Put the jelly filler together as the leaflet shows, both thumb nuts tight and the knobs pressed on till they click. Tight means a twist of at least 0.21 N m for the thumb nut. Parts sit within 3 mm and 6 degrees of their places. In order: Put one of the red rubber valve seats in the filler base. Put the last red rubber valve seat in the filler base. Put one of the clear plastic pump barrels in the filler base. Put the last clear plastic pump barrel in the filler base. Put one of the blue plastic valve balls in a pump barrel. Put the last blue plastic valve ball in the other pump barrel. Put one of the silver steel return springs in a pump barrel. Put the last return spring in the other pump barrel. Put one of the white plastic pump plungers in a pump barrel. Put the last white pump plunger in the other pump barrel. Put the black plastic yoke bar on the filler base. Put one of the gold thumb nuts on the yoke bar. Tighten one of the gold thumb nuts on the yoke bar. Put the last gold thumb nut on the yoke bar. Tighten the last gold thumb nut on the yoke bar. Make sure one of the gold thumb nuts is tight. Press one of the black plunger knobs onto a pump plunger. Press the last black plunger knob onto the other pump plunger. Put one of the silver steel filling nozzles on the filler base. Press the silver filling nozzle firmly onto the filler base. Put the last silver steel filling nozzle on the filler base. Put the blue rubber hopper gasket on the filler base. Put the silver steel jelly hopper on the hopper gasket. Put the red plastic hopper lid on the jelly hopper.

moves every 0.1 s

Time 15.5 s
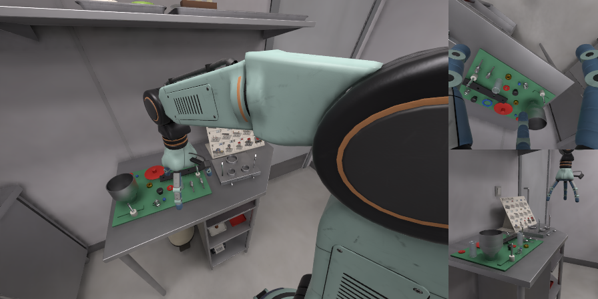C537 R467592330500600500412500452142t500418647i571541647m429541647e530513272

hold
B502502500
B507507500
B513513500
B519519500
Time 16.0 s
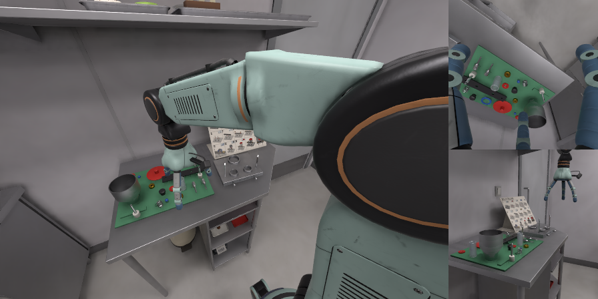C537 R467592330500600500412500452142t500418647i571541647m429541647e531514271

B525525500
B529530500
B532532501
B533534501
B534535500
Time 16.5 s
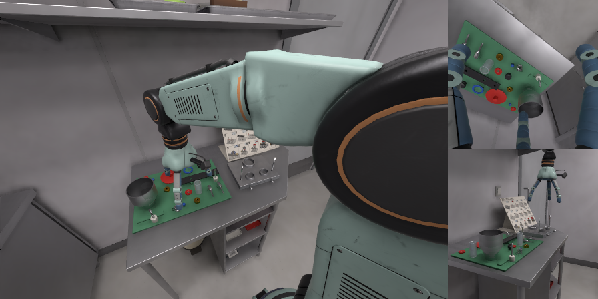C537 R467592330500600500412500452142t500418647i571541647m429541647e532514271

B533533500
B531530500
B527527500
B522523500
B516517500
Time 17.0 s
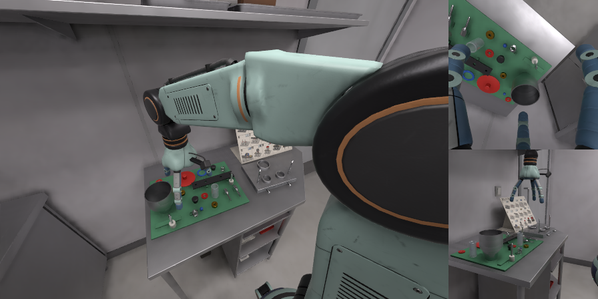C537 R467592330500600500412500452142t500418647i571541647m429541647e532513271

B511511500
hold
hold
hold
hold
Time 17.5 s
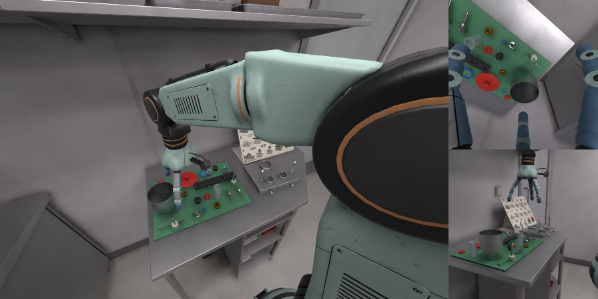C537 R467592330500600500412500452142t500418647i571541647m429541647e529514272

hold
hold
hold
hold
R513501513502502501500t500512500i490494500m510494500
R526503527503504503500
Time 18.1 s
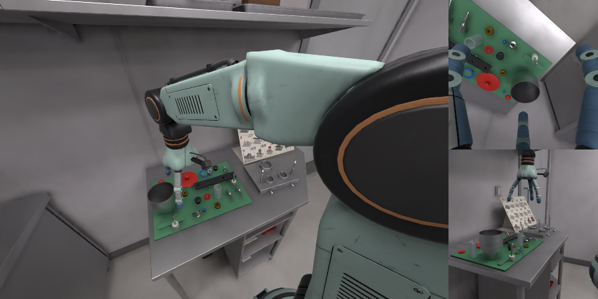C537 R469592332500600501412500453142t500421647i569540647m431540647e531513271

R532503533504505504500t500511500i491495500m509495500
R532503532504504503500t500507499i491495499m509495499
R531503532504504503500t500506500i491495500m509495500
R531504532505505503500t500505500i491495500m509495500
R531504533505505503500t500506500i490494500m510494500
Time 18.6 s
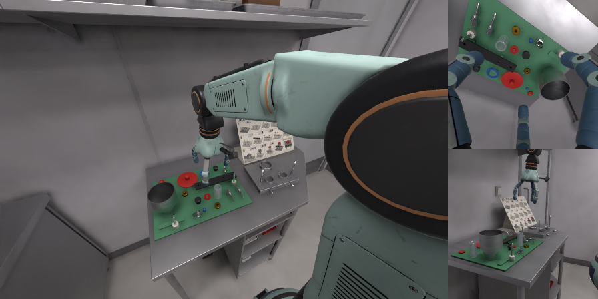C537 R486594350493599508408497460109t500435647i553531647m447531647e533513271

R531503532505505503500t500507500i490494500m510494500
R531504532504505503500t500508500i490494500m510494500
R530505530504504503500t500508500i490494500m510494500
R530504531505504503500t500508500i490494500m510494500
R530503531505505503500t500508500i490494500m510494500
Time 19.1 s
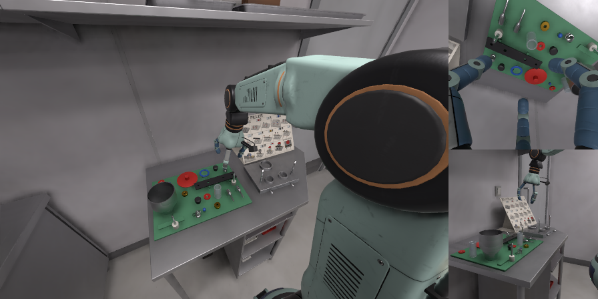C537 R503596367487598516406493467079t500447647i539522647m461522647e534514275

R531503531504505503500t500508500i489494500m511494500
R531503531504505503500t500511500i489494500m511494500
R531504531505505503500t500512500i489494500m511494500
R531504532505505503500t500512500i489494500m511494500
R531504532504504503500t500512500i489494500m511494500
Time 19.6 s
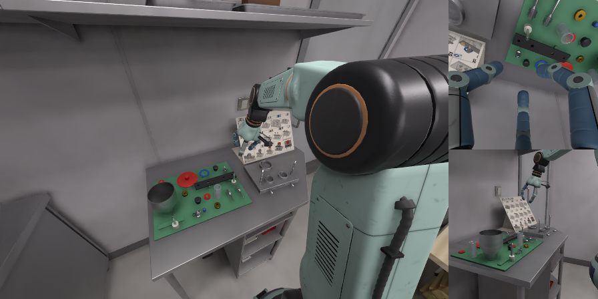C537 R520598384483595525404489475045t500463647i524514647m476514647e535516285

R530503532505504503500t500513500i488493500m512493500
R530503532505505503500t500513500i490494500m510494500
R530503531504505503500t500513499i494497499m506497499
R531504531504505503500t500513500i496498499m504498499
R530504531505505503500t500503498i494496497m506496497
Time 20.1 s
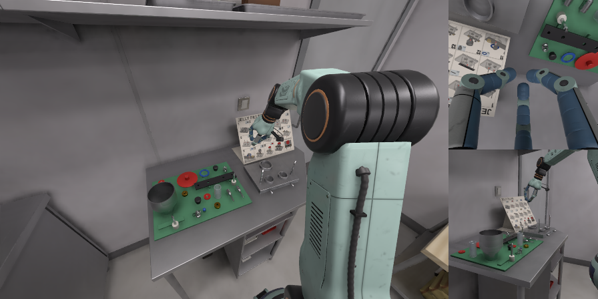C537 R537600402479592533403484483013t500482647i511507647m489507647e540521297

R531504531505505503500t500510494i483490490m517490490
R531504531505505503500t500503499i497498498m503498498
R531504531504505503500t500512496i489494493m511494493
R530504531504504503500t500517492i480491485m520491485
R528506531505504503500t500499503i504504503m496504503
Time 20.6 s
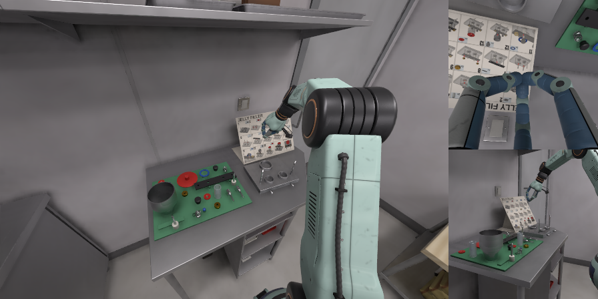C537 R553602419477588541403480490000t500491643i506502644m494502644e548529310

R526508531505505503500t500501500i496499498m504499498
R523514531504505503500t500508496i487494492m513494492
R520519530504504503500t500498502i503502502m497503502
R517522529505504503500t500497502
R515523529505504503500i504503502m496503502
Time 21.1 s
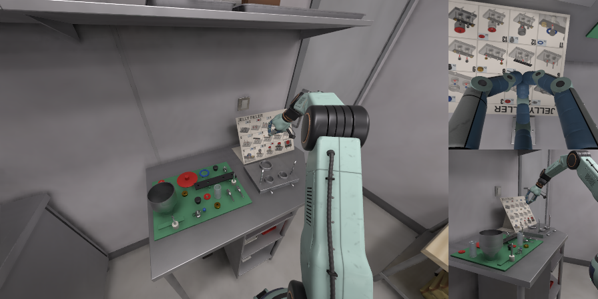C537 R566610435476583550403475495003t500489646i508504646m492504646e556542322

R515525529504504503500
R515526529504505503500
R514526530504505503500
R513523528504504503500
R508514517
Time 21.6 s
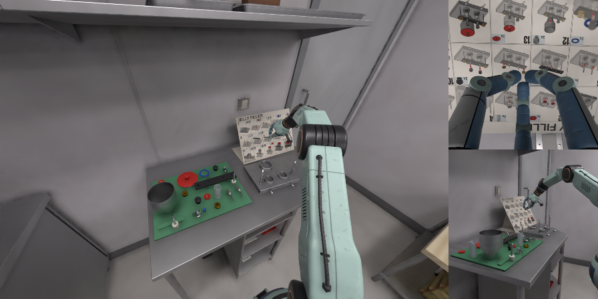C537 R573623451475579556405469501007t500488646i510505646m490506646e563560334

R503505505
hold
hold
R503499495495500498500t500494500i506504500m494503500
R507497489490500496500t500482500i516510500m484509500
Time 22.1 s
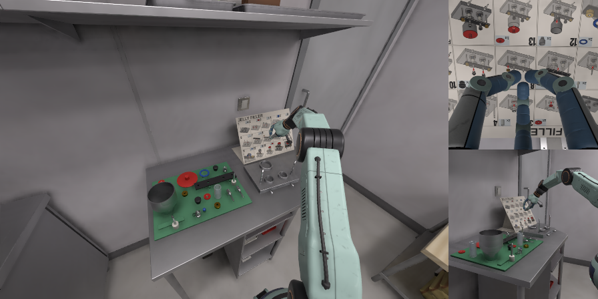C537 R575624452476580555405470502009t500487646i511506646m489506646e563562335

R508497485488500495500t500471500i525515500m475515500
R508497485488500495500t500464500i532518500m468519500
R508497486488500495500t500462500i535520500m465520500
R507498486489500495500t500462500i535520500m465520500
R504499491493500496500t500469499i529517499m471517499
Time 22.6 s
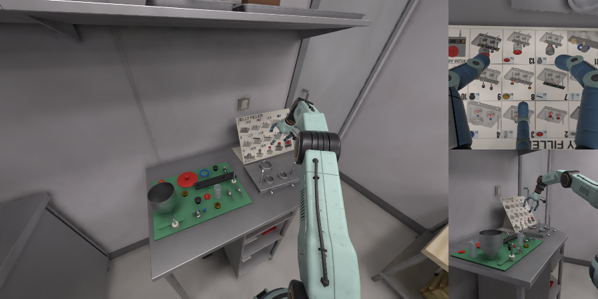C537 R579623443484592537402480508108t500436648i553531648m447531648e564566337

R501499497497500498500t500482499
Rt500494500
Rt500498500i502501500m498501500
hold
R500500499500501500500
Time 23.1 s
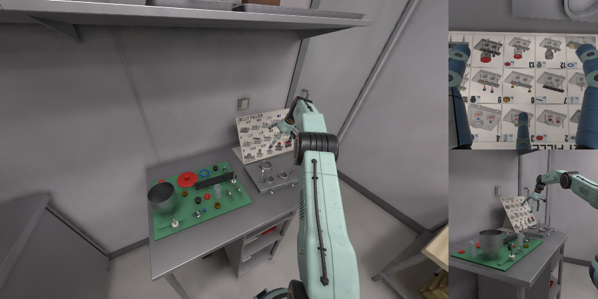C537 R580623442485593534402482508142t500418647i571541646m429541646e564567338

R497500492498506501500
R493499483496511501500
R490497478495514500500
R490498478495514500500
R491498479494514501500
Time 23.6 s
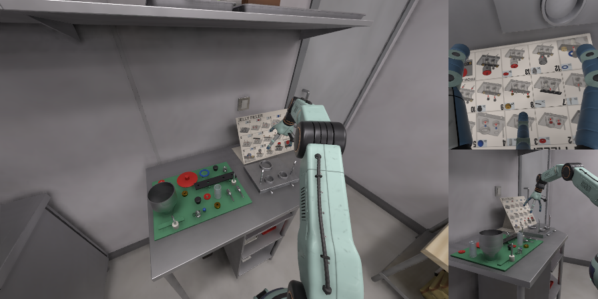C537 R576623434491595531406482528142t500417647i571541647m429541647e559554332

R492498479494515501500
R491499479494515501500
R490499478494514501500
R490498479494514501500
R491498479494515500500
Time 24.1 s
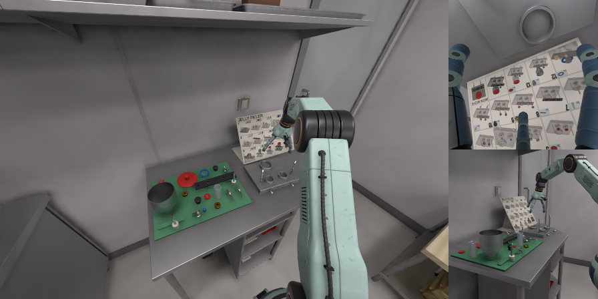C537 R571622422496597523418484555142t500417647i571541647m429541647e553544325

R491498479494514500500
R491498479494514501500
R491499479494514501500
R492499479494514501500
R492499479495514501500
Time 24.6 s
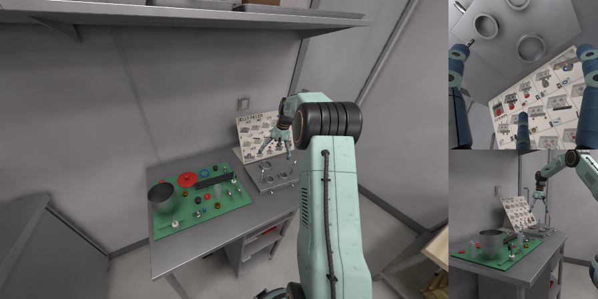C537 R567621410500599513436490577142t500417647i571541647m429541647e549538320

R491499478495515501500
R491499478494515501500
R492498479494514501500
R492499480494514501500
R491499480494514501500
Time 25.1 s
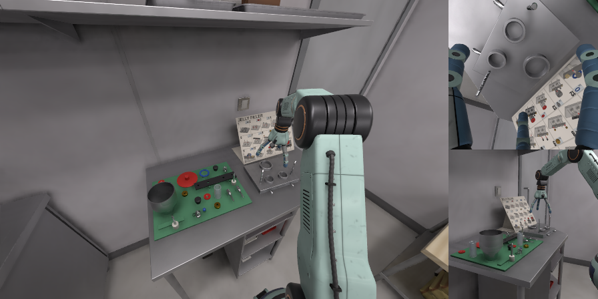C537 R562620398500600503460497592142t500417647i571541647m429541647e546533314

R494500487496509500500
hold
hold
R500500500
hold
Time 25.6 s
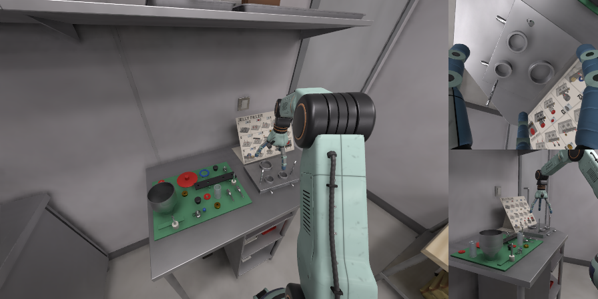C537 R560620395500600500468500595142t500417647i571541647m429541647e545532313

B502503500
B505510500
B508518500
R497499500500500500500 B512524500
B515529500
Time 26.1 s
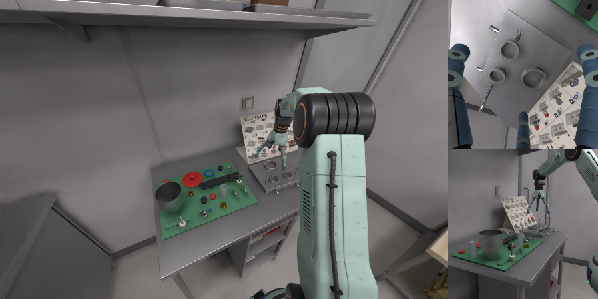C537 R560620395500600500468500595142t500417647i571541647m429541647e547532313

B516532500
B516532500
B515530500
B513526500
B511522500
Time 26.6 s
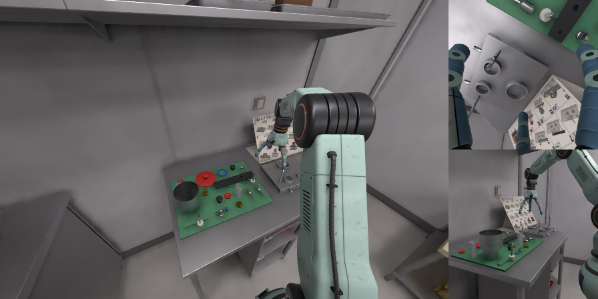C537 R560620395500600500468500595142t500417647i571541647m429541647e547532313

B508516500
B504508500
hold
hold
hold
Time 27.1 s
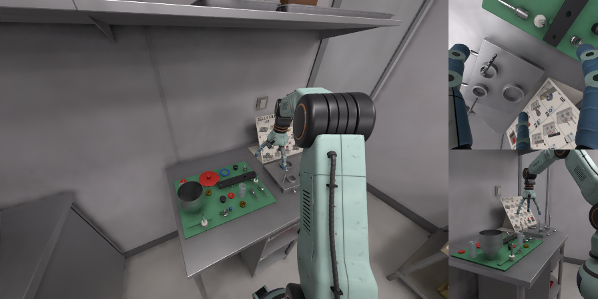C537 R560620395500600500468500595142t500417647i571541647m429541647e545532313

hold
R499500500
hold
hold
hold
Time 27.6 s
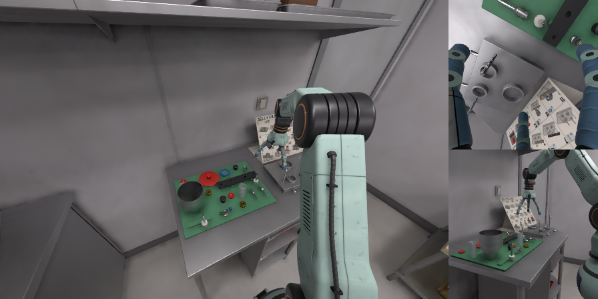C537 R560620395500600500468500595142t500417647i571541647m429541647e545532313

R498500499t500502500i499499500m501499500
R487502494t500513500i489494500m511494500
R476505488t500512500m510494500
R470505485t500511499i491495499m509495499
R470504485t500507499i491495499m509495499
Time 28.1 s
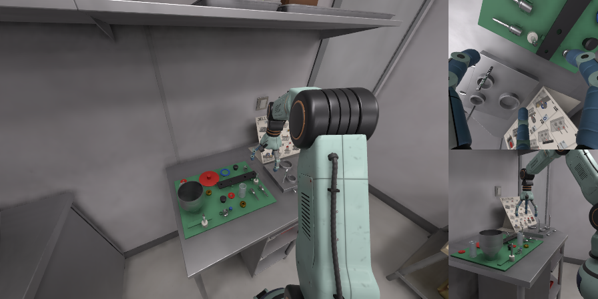C537 R550622390500600500468500595122t500431646i560534647m440534647e542529310

R470505485t500506500i490494500m510495500
R470505484t500505500i490494500m511494500
R471504484t500506500i489494500m511494500
R471504485t500507500i490494500m510494500
R470505485t500508500i490494500m510494500
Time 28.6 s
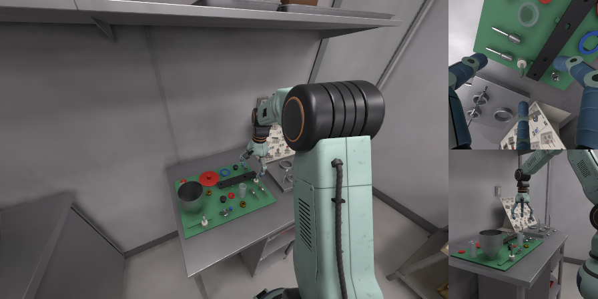C537 R534625382500600500468500595092t500441646i544526647m456526647e536525303

R470506485t500508500i490494500m510494500
R472508486t500509500i491495500m509494500
R474510487t500509500i496498500m504497500
R475512488t500510500i496498500m504498500
R475513487t500504500i499499500m501500500
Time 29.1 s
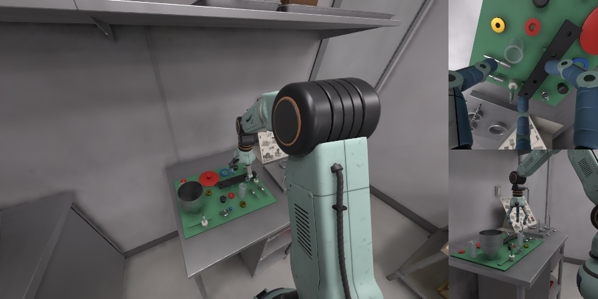C537 R519630374500600500468500595068t500455646i535520647m465520647e531524300

R475513487t500507499i488493497m512493497
R475513488t500504500i499499500m501499500
R475513488t500505500
R477512489
R486507493
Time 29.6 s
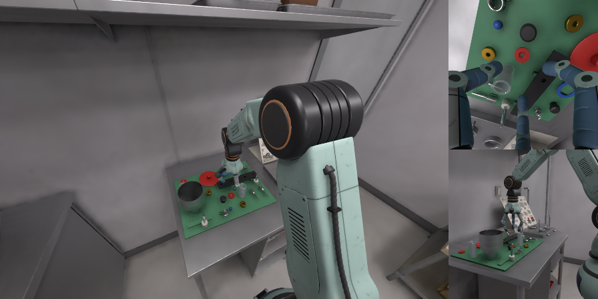C537 R506637368501600500468500595061t500461646i533519647m467519647e526524300

Rm499501500
hold
hold
hold
Rt500494502i506504502m494503502
Rt500483504i518510504m483510504
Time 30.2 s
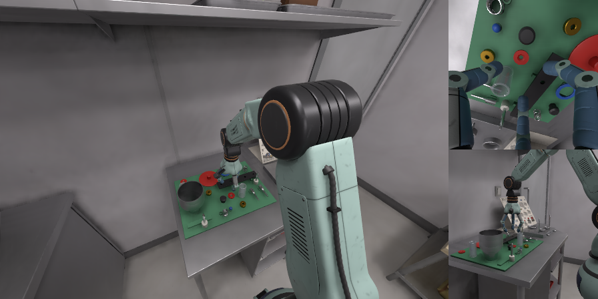C537 R505637368500600500468500595064t500460647i534520647m465520647e526524300

Rt500469503i529517502m471517502
Rt500467499i531518498m469518498
Ri522513496m478513496
Rt500485497
Rt500492498
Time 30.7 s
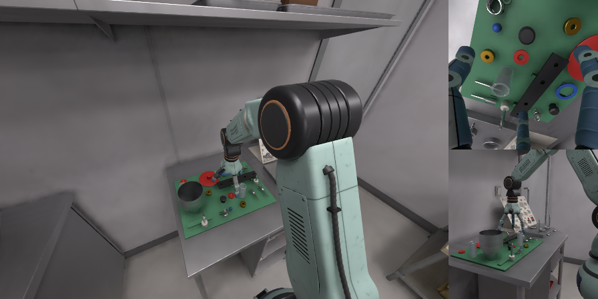C537 R505637368500600500468500595142t500421648i570540647m431540647e526524300

hold
Rt500506500i495497500m505497500
R500501500t500514500i490494500m510494500
R501502500i490494500m510494500
Rt500509499i491495499m509495499
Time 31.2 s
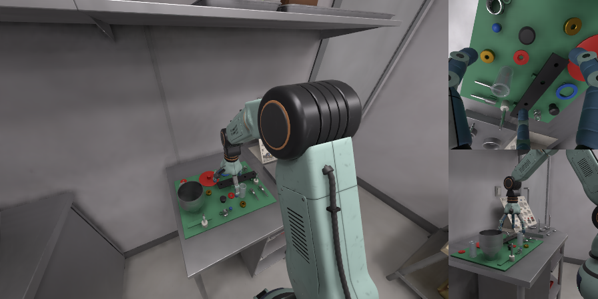C537 R506637368500600500468500595126t500429647i562536647m439536647e526524300

R501501500t500506500i491495500m509495500
R502502500t500505500i490495500m510494500
R502503500t500505500i490494500m510494500
R502503500t500506500i490494500m510494500
R502504501t500507500i490494500m510494500
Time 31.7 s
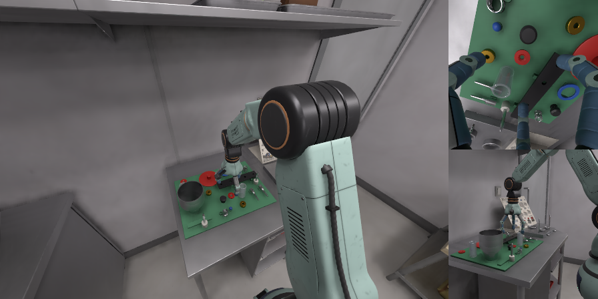C537 R506638368500600500468500595099t500438647i548528647m452528647e526525300

R502505501t500508500i490494500m510494499
R502507500t500509500i490494496m510494495
R502513500t500509500i490494492m510494491
R501520500t500509500i489494487m511494487
R500523500t500510496i496498494m504498494
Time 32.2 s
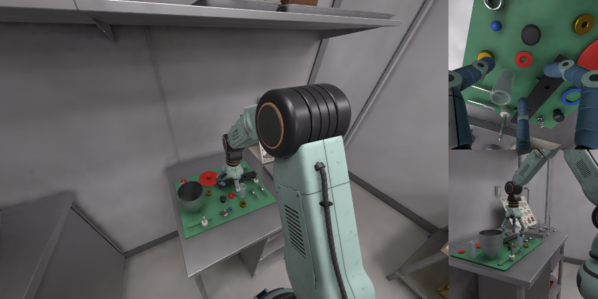C537 R507645368500600500468500595065t500451647i532518639m469518638e525527304

R499523500t500512492i497498494m504498494
R500523500t500512489i498499497
R500521500t500510491i499499499m501499499
R500512500t500509498i492495496m508495496
R500504500t500497503i499500499m500500499
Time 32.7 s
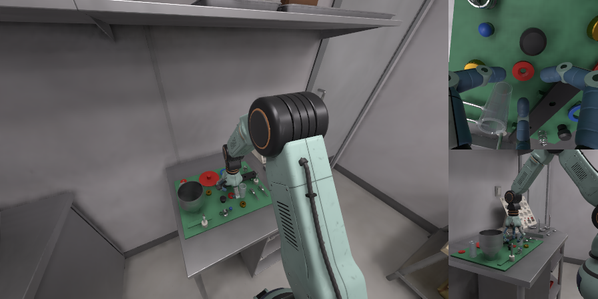C537 R507655368500600500468500595047t500468636i528516634m473515633e524531309

Rt500499500m499500500
Rt500499495
Rm498501501
R500504501498500499500i501500500
R499508501495500498500
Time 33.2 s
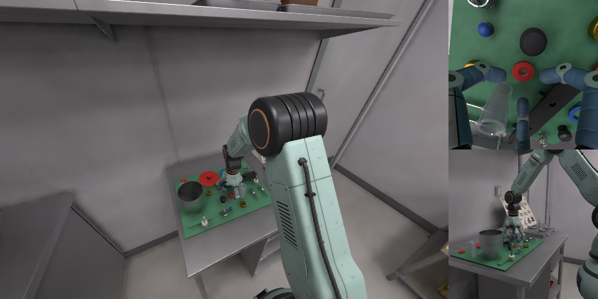C537 R507656368501600499468501595048t500468633i527516633m472516633e523532310

R499510501494500498500
R499510501495500498500
R499510501495500498500
R499509501495500499500
R500507501497500499500
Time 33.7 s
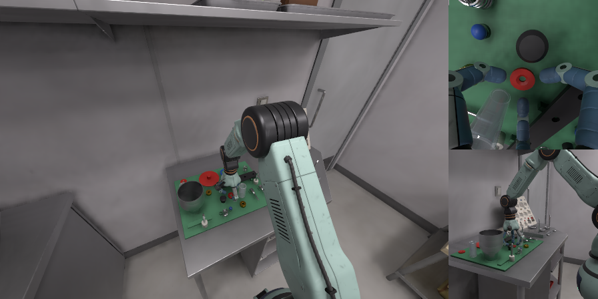C537 R507661369504599488468512594048t500468632i527516633m472516633e521538317

R500505501
R500505500
R500505500
hold
hold
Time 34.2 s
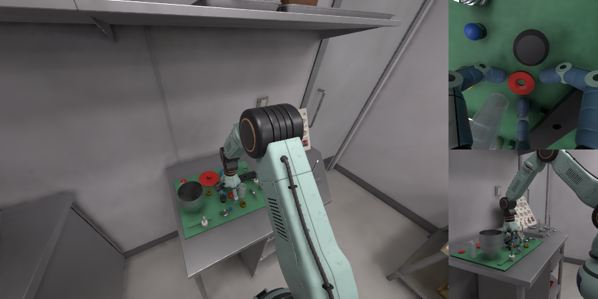C537 R507664369505599488468513594047t500468632i527515632m472515632e521539318

R500501499503500502500
R501501498506500503500m500501500
R501502497508500503500
R501502498508500502500
R501501499505500501500
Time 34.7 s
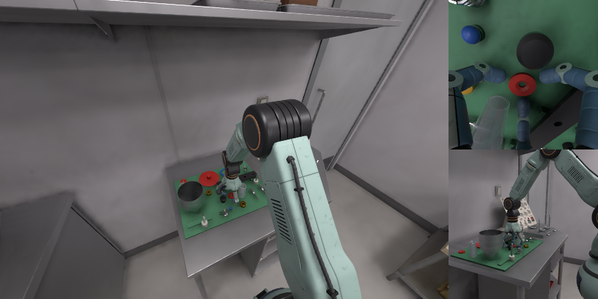C537 R507664368501600499468502595048t500468632i527516632m473516632e522536315

hold
R500500500
hold
Ri501501501
R500501500
hold
R500502500
R500503500
hold
Rm499500501
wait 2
Rt500505501i496498501m504497501
hold
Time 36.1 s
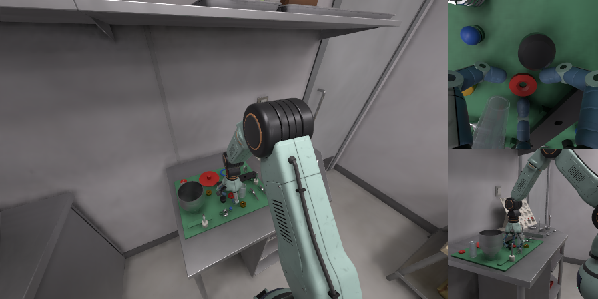C537 R507664368500600500468500595047t500469632i527516632m473516632e522535314

Rt500504500
Rt500506500i496498500m504498500
Ri496498500m504498500
Rm504498500
Rt500502501i496498501m504498501
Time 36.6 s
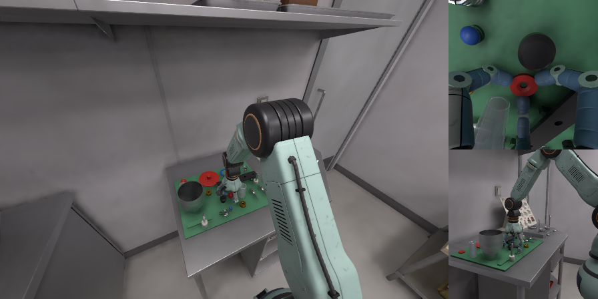C537 R507664368500600500468500595032t500477632i521512632m479512632e522535314

R501501500t500498500i500500501m500500501
R501500500t500500499i498499499m502499499
R500498500t500501498i496498497m503498497
R500496500
R500494500t500503499i495497498m505497498
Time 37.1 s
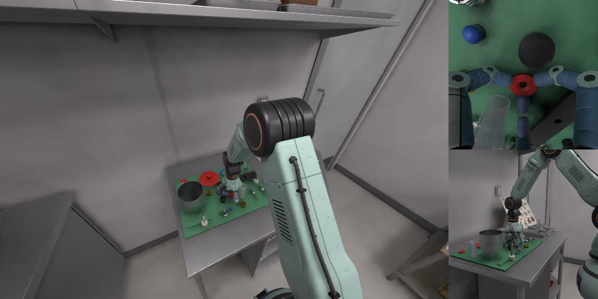C537 R507663368500600500468500595030t500476631i520511631m480511631e522535313

R500493500i496498499m504498499
R500491500
R500491500
R500491500
R500491500
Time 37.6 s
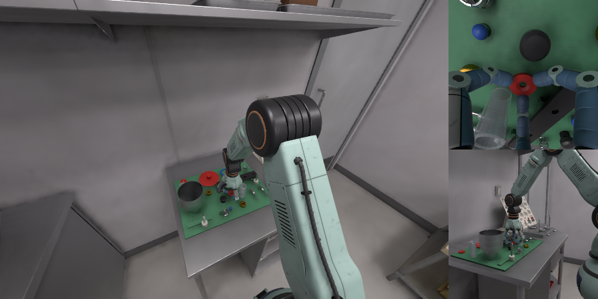C537 R507659368500600500468500595030t500477632i520511632m480511632e523532311

R500493500
hold
hold
R500500500
hold
R500494500
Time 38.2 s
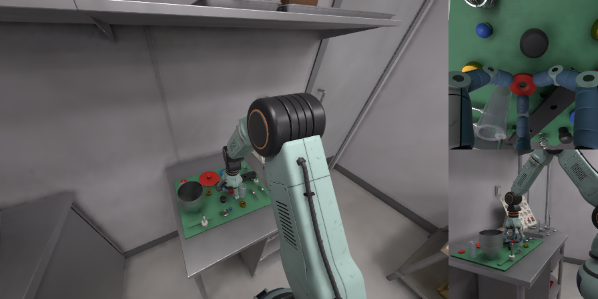C537 R507657368500600500468500595030t500477632i520511632m480511632e523532310

R501483500
R501475500
R500473500
R501473500
R503475501
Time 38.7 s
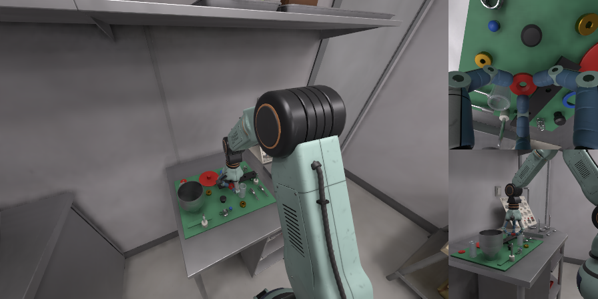C537 R508645368500600500468500595030t500477632i520511632m480511632e525527303

R508476502
R515478504499498500500
R521479506499497500500
R525480508500497500500
R527482508500497500500
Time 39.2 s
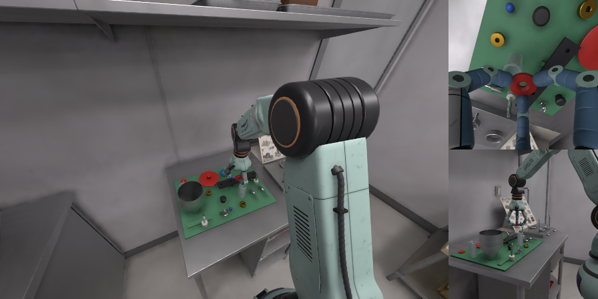C537 R517632371500600500464500593030t500477632i520511632m480511632e530523299

R527484508500497500500
R531487509500496499500
R538491511500495499500
R544495513500494500500
R545498513500493500500
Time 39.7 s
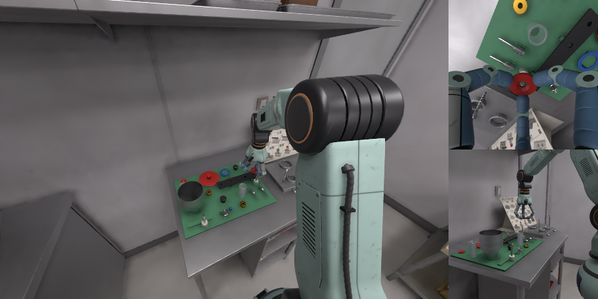C537 R535626376499600500456500590030t500477632i520511632m480511632e536523299

R546499513500493499500
R546499514500493499500
R546499514500493499500
R546499513500493499500
R546499512500493499500
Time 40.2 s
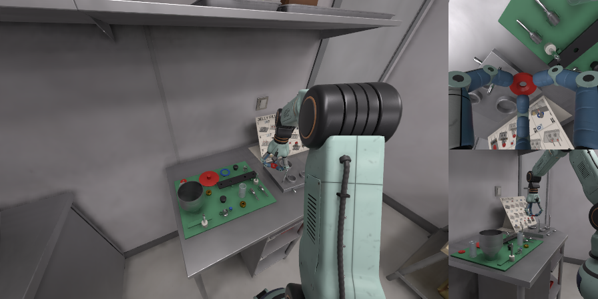C537 R561625383500600499445500583030t500477632i520511632m480511632e545526306

R547499512500493500500
R547499513501494500500
R546499513501494499500
R545499513500493499500
R546499513500493499500
